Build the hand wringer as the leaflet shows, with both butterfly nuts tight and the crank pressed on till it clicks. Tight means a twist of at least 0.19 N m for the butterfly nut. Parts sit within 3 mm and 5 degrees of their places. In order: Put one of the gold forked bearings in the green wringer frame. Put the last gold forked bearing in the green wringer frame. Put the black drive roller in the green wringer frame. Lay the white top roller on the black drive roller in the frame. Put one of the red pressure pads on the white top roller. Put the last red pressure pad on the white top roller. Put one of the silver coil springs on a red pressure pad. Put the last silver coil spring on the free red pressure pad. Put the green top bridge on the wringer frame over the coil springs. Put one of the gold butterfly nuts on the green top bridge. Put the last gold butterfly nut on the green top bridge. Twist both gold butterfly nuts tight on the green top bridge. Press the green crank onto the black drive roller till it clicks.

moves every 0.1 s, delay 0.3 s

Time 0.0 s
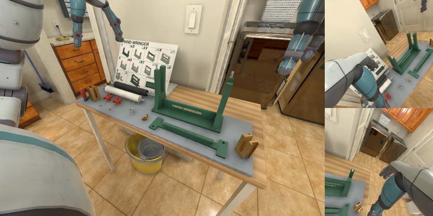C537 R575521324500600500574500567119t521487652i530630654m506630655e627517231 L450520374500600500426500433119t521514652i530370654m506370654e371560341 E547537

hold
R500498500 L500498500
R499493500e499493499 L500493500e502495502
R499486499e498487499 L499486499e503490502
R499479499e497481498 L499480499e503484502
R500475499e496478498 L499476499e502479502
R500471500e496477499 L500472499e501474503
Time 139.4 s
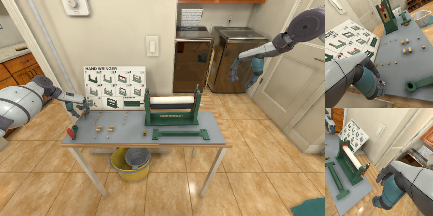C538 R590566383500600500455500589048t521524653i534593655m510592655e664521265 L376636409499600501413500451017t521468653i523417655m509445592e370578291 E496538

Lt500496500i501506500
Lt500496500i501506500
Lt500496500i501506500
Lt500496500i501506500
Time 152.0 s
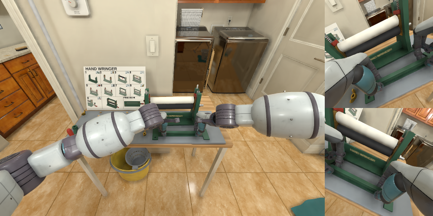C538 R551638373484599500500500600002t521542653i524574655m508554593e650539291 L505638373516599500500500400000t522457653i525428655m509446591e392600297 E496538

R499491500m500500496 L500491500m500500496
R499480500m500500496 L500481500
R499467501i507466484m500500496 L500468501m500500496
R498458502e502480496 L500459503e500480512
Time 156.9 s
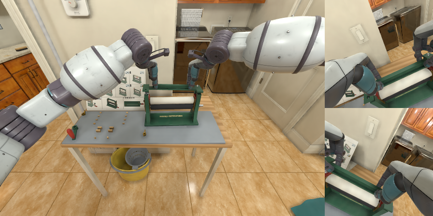C538 R539583405484599502496497600000t521544652i524571655m509556579e636516302 L494580403516599504503504400000t522455652i524428655m509445579e397570313 E496538

hold
hold
L499499499
R499497499 L499498499
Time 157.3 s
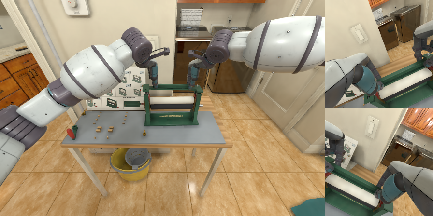C538 R539582405484599502496497600000t521544652i524571655m509556579e636516301 L494580403515599503503503400000t522455652i524428655m509445579e397570313 E496538

R499492499 L499493499
R499487499 L498488499
R499485499 L499484498
R500486499 L499485498
R500491499 L499490499
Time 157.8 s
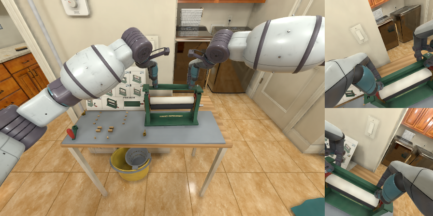C538 R539581404484599502496497600000t521544652i524571655m509556579e636516301 L494579403515599503503503400000t522455652i524428655m509445579e397569313 E496538

hold
hold
hold
R501498499 L500497499
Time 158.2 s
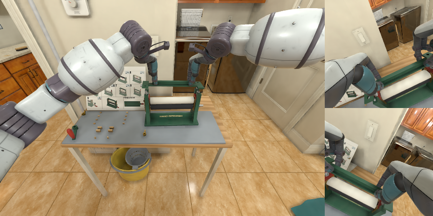C538 R539577405484599503496497600000t521544652i524571655m509556579e637514301 L494575403515599504503503400000t522456652i524428655m509445579e397567314 E496538

hold
hold
R500499499502500499500 L500501499502501499500
R500499498504501498500 L500503500504501498500
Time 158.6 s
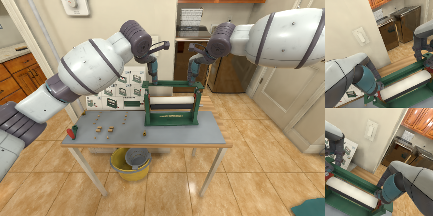C538 R539577405484599502496497600000t521544652i524571655m509556579e636514301 L494575403515599503503503400000t522456652i524428655m509445579e398567314 E496538

R500499498504501497500 L500505500504501497500i507535483
R500499498504500497500 L500503499504501497500
hold
hold
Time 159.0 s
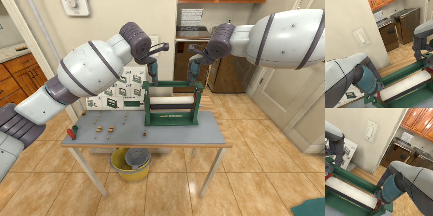C538 R539577404486599505497494600000t521544652i524571655m509556579e637514301 L494576403516598506503506400000t522456652i524428655m509445579e396569313 E496538

R500498499500500500500
hold
hold
hold
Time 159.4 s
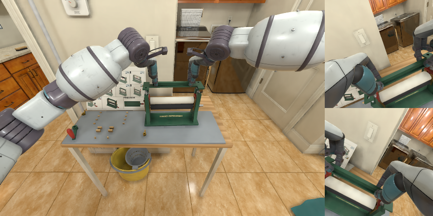C538 R539577404488599509497491600000t521544652i524571655m509556579e637514301 L494577403519598509502509400000t522456653i524428655m509445579e395571312 E496538

hold
L500499499
R499500499e499497500 L499500499
R499501499e499497500 L498501499
R499501499 L499501499
R500502499 L500501499
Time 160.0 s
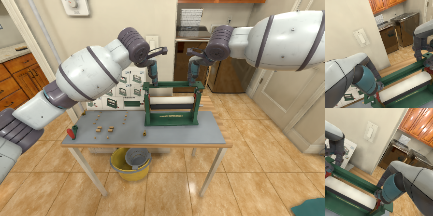C538 R539577404488599509497491600000t521544652i524571655m509556579e637514301 L494577403519598509502509400000t522456653i524428655m509445579e395571312 E496538

R501502499 L500502499
R501503499 L500503499
R500504499i507465482 L500504499
R500504499 L500504499
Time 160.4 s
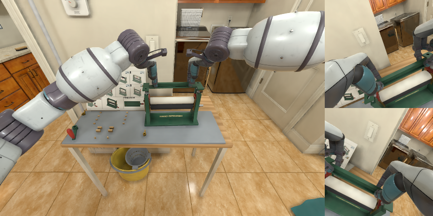C538 R539578404488599509497491600000t521544652i524571655m509556579e637514301 L494578403519598509502509400000t522456653i524428655m509445579e395572311 E496538

R500504499 L500504499t504470487
R500504499 L500504499
R500504499 L500504499e497500498
R500504499 L500503499
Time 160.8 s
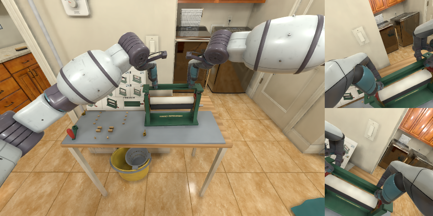C538 R539581404488599508497491600000t521544652i524571655m509556579e637515301 L494581403519598509502509400000t522456653i524428655m509445579e394573311 E496538

R499504499 L499503499
R499505499 L499504499
R500504500 L499503499
L500501499
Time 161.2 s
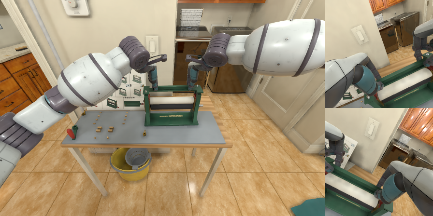C538 R539583404488599509497491600000t521544652i524571655m509556579e637516301 L494583403519598509502509400000t522456652i524428655m509445579e394574310 E496538

hold
hold
R500499499t503522492i505475490 L500499499t503478492i505526489
Rt501507498i501492498 Lt500494498i501508497
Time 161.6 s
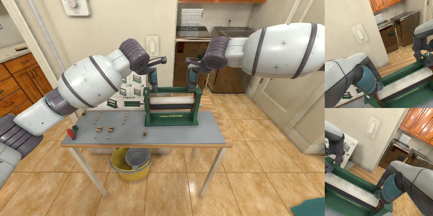C538 R539585404488599509497491600000t522544653i524571655m509556579e637517302 L494585403519598509502509400000t522456652i524428655m509445579e394575310 E496538

R499498499t498500500i497500500 L500498499t500501500i500499500
R498498498t497500499i490501499 L500498500
R500498499t500499500i497500499 L499497500t500501500
R501497500i499500499 L500496500i500500499
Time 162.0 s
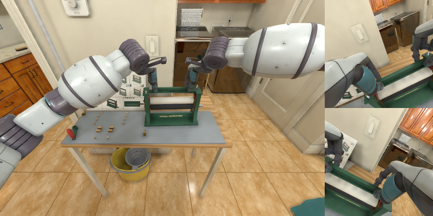C538 R539585405488599509498491600001t523543653i532572656m509556579e637517302 L493585403519598509502509400000t522457653i524427655m509445579e393575310 E496538

R500488500t500497500i498502499 L500488500t500502500i499497500
R502478499t500493500i498507499m500499505e500488496 L500480499500501500500t500507500i499492499m500500502
R513469493499496499500t500490500i498511499m500496506 L498474495500507501500t500510500i499490500m500501509
R526466487498491497500t500489500i498512500m500500507 L497477490500514502500t500506500i499494499m500500507
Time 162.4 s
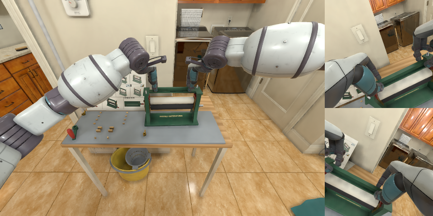C538 R539584405488599509497491600004t522541653i525574655m509556579e637517302 L494584403519598509502509400003t522459653i524426655m509445579e394575310 E496538

R539470482498489497500t500492500i499509500m500500504 L496487482499518502500i500498500m500500504e484492492
R547479480498488497500m500500503 L495503475499519502500m500502505e480500487
R551486480498488497500m500500503 L494513475499519502500m499502505e478507484
R551491480497488496500m500500503 L493518476499519502500
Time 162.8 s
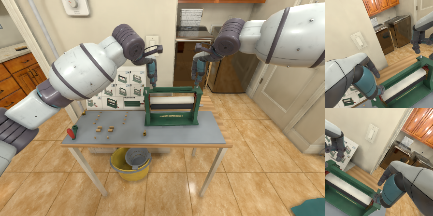C538 R546571401490599507489492599019t521530653i522586655m509554585e641513296 L493574400518598507488509401015t522467653i523417655m509445586e393570311 E496538

R551493480497489496500m500501505 L493521477499519502500m500499503
R551495480498489496500m500500503e524511465 L495523477499519502500m500499502
R547498481498489497500m500500503 L496523479499520502500m500499502
R540499483498491497500 L497523480499520502500
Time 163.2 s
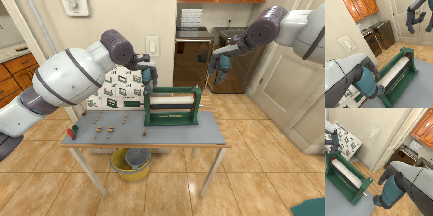C538 R567566392495600503472496596023t521528653i522589654m509554589e653516281 L490579389516599502461508408014t522467653i523417655m508447590e384572305 E496538

R530504488498493497500 L496525482500519502500
R520506494499496498500 L495528485500519502500
R510505498499498499500 L493529488500519502500
L493530491500519502500
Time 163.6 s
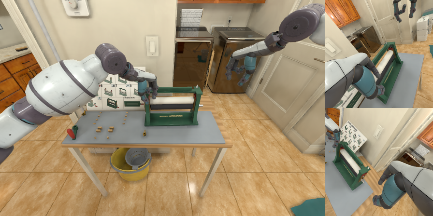C538 R585565384499600501458499591024t521527653i522589654m509554592e662521268 L488589380512599498437506423014t522467653i523417655m508446592e378576299 E496538

L494530494500519502500
L494531497500519502500
L493530501501519502500e503507500
L493529505501519502500
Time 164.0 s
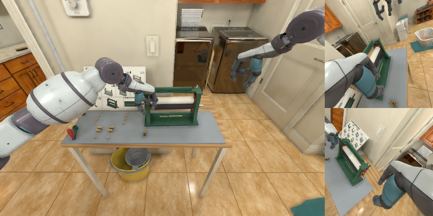C538 R589566383500600500455500590024t521527653i522589654m509554592e664524265 L485601375508600497418504443014t522467653i523417655m508446592e376581295 E496538

L493529507501519502500
L493528509502519501500
L493529510502519502500
L494528510502518502500
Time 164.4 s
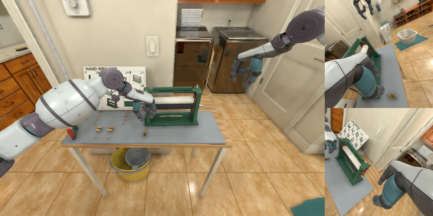C538 R589566383500600500456500590024t521527653i522589654m509554592e664523265 L482614376504600497405502469014t522467653i523417655m508446592e377585295 E496538

L495526507502516502500
L496523503501514501500
L497517501501511501500
L498512500501507501500
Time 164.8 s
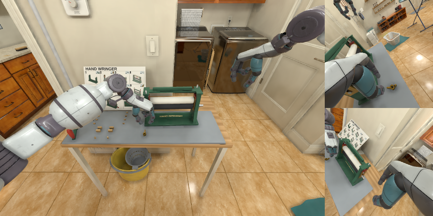C538 R589566383500600500456500590024t521527653i522589654m509554592e664523265 L479626380501600499400501495014t522467653i523417655m508446592e383589297 E496538

L499506500501504501500
hold
L500499500500500500500
hold
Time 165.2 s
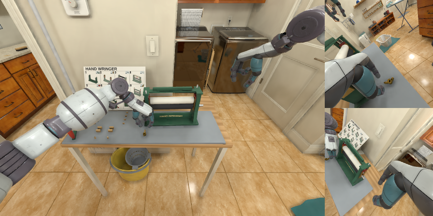C538 R589566383500600500456500590024t521527653i522589654m509554592e664523265 L478632381500600500400500510014t522467653i523417655m508446592e387591298 E496538

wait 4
R500500501 L500501501
hold
hold
hold
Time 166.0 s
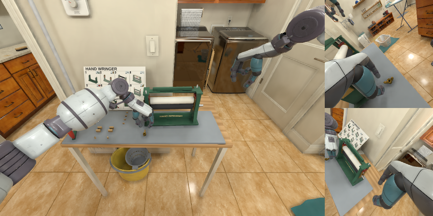C538 R589566383500600500456500590024t521527653i522589654m509554592e664523265 L478632381500600501401500510014t522467653i523417655m508446592e387591299 E496538

L499506495i500501500
L499511491t500496500i500504500e494502494
L499515492
L499512496500500500500i500504500
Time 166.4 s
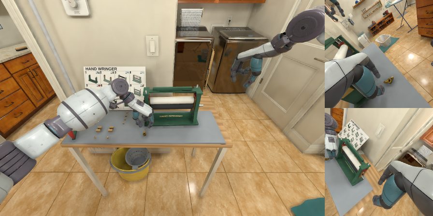C538 R589566383500600500456500590024t521527653i522589654m509554592e664523265 L478633381500600501401500510014t522467653i523417655m508446592e387591299 E496538

R500501500 L499510498t499497500i500505500
L500503500t499497500
Li501505500
Lt500497500i500505500
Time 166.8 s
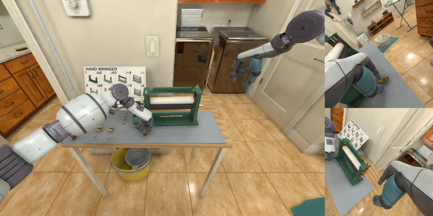C538 R589566383500600500456500590024t521527653i522589654m509554592e664523265 L478639378500600500401500510009t522463653i523421655m508446592e385593297 E496538

Lt500497500i500505500
Lt500497500i500505500
Lt500497500i501505500
Lt500497500i501505500
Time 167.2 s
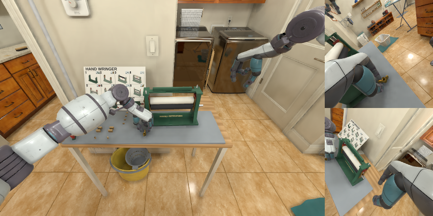C538 R589566383500600500456500590024t521527653i522589654m509554592e664523265 L478639378500600500401500510002t521460653i524427655m508446592e385593296 E496538

Lt500496500i501505500
hold
Lt500499500i500504499
Lt501493497i501510496m500500498
